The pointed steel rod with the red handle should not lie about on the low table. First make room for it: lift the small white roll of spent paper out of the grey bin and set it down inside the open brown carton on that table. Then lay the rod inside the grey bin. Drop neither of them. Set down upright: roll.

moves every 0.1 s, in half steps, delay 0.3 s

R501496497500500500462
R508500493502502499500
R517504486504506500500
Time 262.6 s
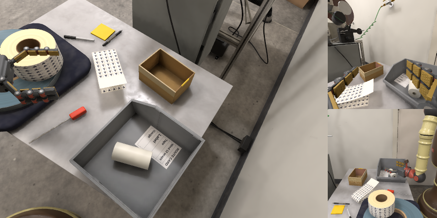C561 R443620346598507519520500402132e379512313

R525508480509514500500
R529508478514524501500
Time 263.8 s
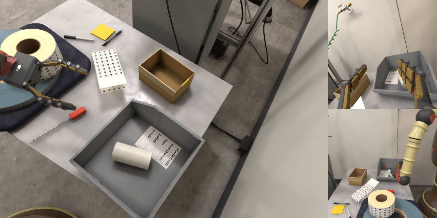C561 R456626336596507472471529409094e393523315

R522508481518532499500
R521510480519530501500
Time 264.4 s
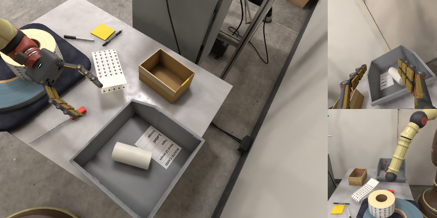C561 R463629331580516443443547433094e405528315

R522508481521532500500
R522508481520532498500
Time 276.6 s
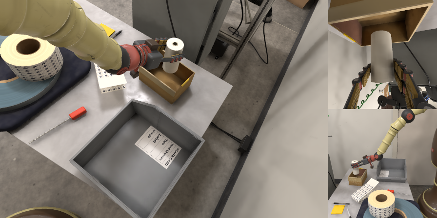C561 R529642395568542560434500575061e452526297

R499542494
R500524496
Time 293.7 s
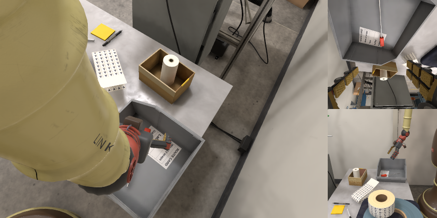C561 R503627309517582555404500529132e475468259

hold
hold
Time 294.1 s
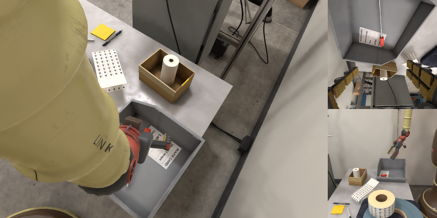C561 R503627309517582555404500529132e475468259

hold
hold
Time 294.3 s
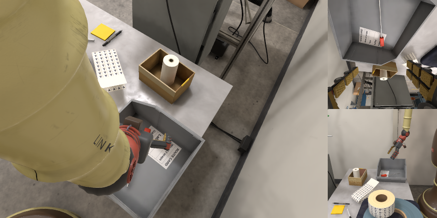C561 R503627309517582555404500529132e475468259

done
